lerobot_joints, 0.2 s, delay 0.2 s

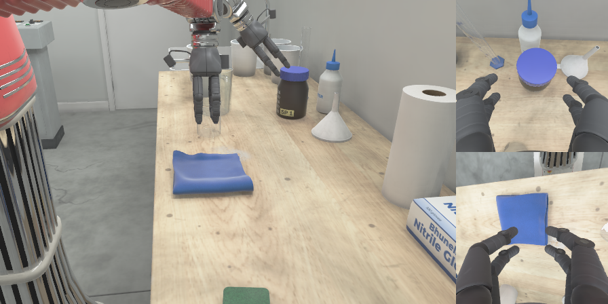R joints 103 15 -109 85 -82 87 159, 522 -80 1031, -1 -22 -97, 3 97 -22, 45, tips 19 -30 147, 18 30 147, -18 30 147, -18 -31 147. L joints 99 33 -109 71 -110 48 -39, 768 249 1069, 64 1 -77, 1 -100 0, 114, tips 18 65 146, 18 -65 147, -18 -65 147, -18 65 146. Torso joints 516. Camera 443 -933 1353, 14 89 -44, 99 -15 1
{"right_j1.pos": 102.5, "right_j2.pos": 15.1, "right_j3.pos": -109.4, "right_j4.pos": 85.3, "right_j5.pos": -82.2, "right_j6.pos": 86.9, "right_j7.pos": 159.4, "right_grip.pos": 35, "right_thumb_x.pos": 18.6, "right_thumb_y.pos": -30.3, "right_thumb_z.pos": 147.0, "right_index_x.pos": 18.4, "right_index_y.pos": 30.3, "right_index_z.pos": 146.8, "right_middle_x.pos": -18.4, "right_middle_y.pos": 30.2, "right_middle_z.pos": 147.1, "right_ring_x.pos": -18.4, "right_ring_y.pos": -31.0, "right_ring_z.pos": 146.7, "left_j1.pos": 98.5, "left_j2.pos": 33.1, "left_j3.pos": -108.9, "left_j4.pos": 71.0, "left_j5.pos": -110.1, "left_j6.pos": 48.1, "left_j7.pos": -39.1, "left_grip.pos": 91, "left_thumb_x.pos": 18.2, "left_thumb_y.pos": 65.1, "left_thumb_z.pos": 146.2, "left_index_x.pos": 18.4, "left_index_y.pos": -65.1, "left_index_z.pos": 147.2, "left_middle_x.pos": -18.4, "left_middle_y.pos": -65.2, "left_middle_z.pos": 146.9, "left_ring_x.pos": -18.4, "left_ring_y.pos": 64.9, "left_ring_z.pos": 146.3, "t1.pos": 516.3}

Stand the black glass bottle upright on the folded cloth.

{"right_j1.pos": 103.0, "right_j2.pos": 24.5, "right_j3.pos": -109.0, "right_j4.pos": 85.2, "right_j5.pos": -82.9, "right_j6.pos": 85.5, "right_j7.pos": 150.2, "right_grip.pos": 35, "right_thumb_x.pos": 18.5, "right_thumb_y.pos": -30.7, "right_thumb_z.pos": 147.0, "right_index_x.pos": 18.4, "right_index_y.pos": 30.9, "right_index_z.pos": 146.8, "right_middle_x.pos": -18.4, "right_middle_y.pos": 30.6, "right_middle_z.pos": 147.1, "right_ring_x.pos": -18.4, "right_ring_y.pos": -30.9, "right_ring_z.pos": 146.6, "left_j1.pos": 91.6, "left_j2.pos": 25.8, "left_j3.pos": -107.8, "left_j4.pos": 56.5, "left_j5.pos": -107.6, "left_j6.pos": 42.6, "left_j7.pos": -45.7, "left_grip.pos": 91, "left_thumb_x.pos": 18.2, "left_thumb_y.pos": 65.2, "left_thumb_z.pos": 146.2, "left_index_x.pos": 18.4, "left_index_y.pos": -65.3, "left_index_z.pos": 147.1, "left_middle_x.pos": -18.4, "left_middle_y.pos": -65.4, "left_middle_z.pos": 146.9, "left_ring_x.pos": -18.4, "left_ring_y.pos": 65.0, "left_ring_z.pos": 146.2, "t1.pos": 516.3}
